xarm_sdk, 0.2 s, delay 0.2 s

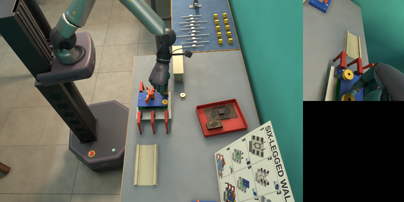R 471 -264 119, -1 -3 -100, -50 -86 2, 10, tips 16 28 124, 16 62 126, 7 45 63, -10 42 56, -22 41 51. Base. Camera 426 -919 972, -2 58 -81, 98 -13 -12
arm.set_servo_cartesian([470.6, -263.8, 118.6, 178.6, -0.5, -30.2])
arm.set_gripper_position(87)
arm.move_thumb(16.0, 28.5, 124.2)
arm.move_index(16.1, 61.5, 125.6)
arm.move_middle(6.6, 45.1, 62.7)
arm.move_ring(-10.4, 42.4, 56.0)
arm.move_little(-21.7, 41.4, 51.3)
base.move(0.0, 0.0, 0.0)

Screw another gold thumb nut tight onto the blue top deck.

arm.set_servo_cartesian([476.4, -254.9, 117.8, 179.4, 2.6, -30.1])
arm.set_gripper_position(117)
arm.move_thumb(16.0, 25.4, 124.2)
arm.move_index(16.0, 65.2, 125.5)
arm.move_middle(6.6, 44.6, 63.0)
arm.move_ring(-10.6, 42.7, 55.6)
arm.move_little(-21.1, 40.9, 51.8)
base.move(-0.1, 0.0, 0.0)
